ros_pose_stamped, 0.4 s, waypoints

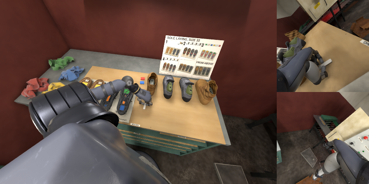R 423 -421 364, 0 0 -100, 91 -42 0, 96, tips 15 -12 123, 21 106 124, 4 106 125, -13 107 122, -28 104 102. L 390 266 12, 5 -9 -99, -47 88 -10, 2, tips 18 -33 107, 19 -57 108, 6 -44 72, -10 -41 63, -21 -39 57. Base. Head 45 53. Camera 103 52 642, 42 42 -80, 70 -71 0
right_pose: {position: {x: 0.4225, y: -0.4211, z: 0.3638}, orientation: {x: 0.844, y: 0.536, z: 0.000, w: 0.001}}
right_gripper: {position: 0.0960}
right_thumb: {thumb_x: 0.0150, thumb_y: -0.0120, thumb_z: 0.1231}
right_index: {index_x: 0.0211, index_y: 0.1057, index_z: 0.1242}
right_middle: {middle_x: 0.0040, middle_y: 0.1062, middle_z: 0.1253}
right_ring: {ring_x: -0.0125, ring_y: 0.1067, ring_z: 0.1216}
right_little: {little_x: -0.0281, little_y: 0.1044, little_z: 0.1022}
left_pose: {position: {x: 0.3897, y: 0.2659, z: 0.0121}, orientation: {x: -0.242, y: 0.969, z: -0.049, w: 0.011}}
left_gripper: {position: 0.0024}
left_thumb: {thumb_x: 0.0181, thumb_y: -0.0330, thumb_z: 0.1067}
left_index: {index_x: 0.0186, index_y: -0.0572, index_z: 0.1084}
left_middle: {middle_x: 0.0063, middle_y: -0.0435, middle_z: 0.0718}
left_ring: {ring_x: -0.0101, ring_y: -0.0406, ring_z: 0.0632}
left_little: {little_x: -0.0212, little_y: -0.0390, little_z: 0.0571}
base: {forward: 0.0000, left: 0.0000, turn_left: 0.000}
head: {pan: 0.780, tilt: 0.932}

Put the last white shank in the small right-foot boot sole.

right_pose: {position: {x: 0.4224, y: -0.4213, z: 0.3638}, orientation: {x: 0.844, y: 0.536, z: 0.000, w: 0.001}}
right_thumb: {thumb_x: 0.0149, thumb_y: -0.0119, thumb_z: 0.1231}
left_pose: {position: {x: 0.3884, y: 0.2663, z: 0.0382}, orientation: {x: -0.241, y: 0.969, z: -0.049, w: 0.012}}
left_gripper: {position: 0.0000}
left_thumb: {thumb_x: 0.0184, thumb_y: -0.0373, thumb_z: 0.1047}
left_index: {index_x: 0.0194, index_y: -0.0518, index_z: 0.1064}
left_middle: {middle_x: 0.0064, middle_y: -0.0436, middle_z: 0.0670}
left_ring: {ring_x: -0.0100, ring_y: -0.0415, ring_z: 0.0584}
left_little: {little_x: -0.0208, little_y: -0.0400, little_z: 0.0535}
